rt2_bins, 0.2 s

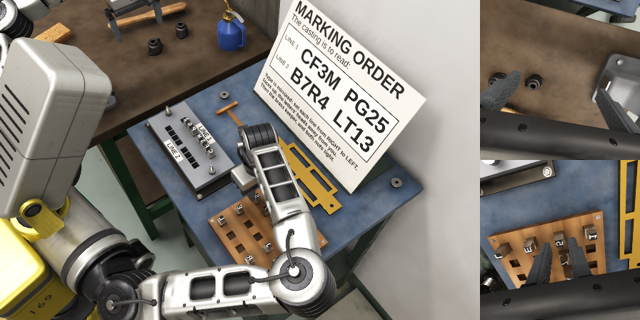R 404 -199 49, 0 0 -100, 97 -24 0, 25. L 518 323 164, 0 0 -100, -97 23 0, 110. Base. Camera 52 -487 912, 38 37 -85, 67 -74 -2

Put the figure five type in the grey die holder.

0 128 128 121 128 128 128 198 128 128 128 128 128 128 0 128 128 128
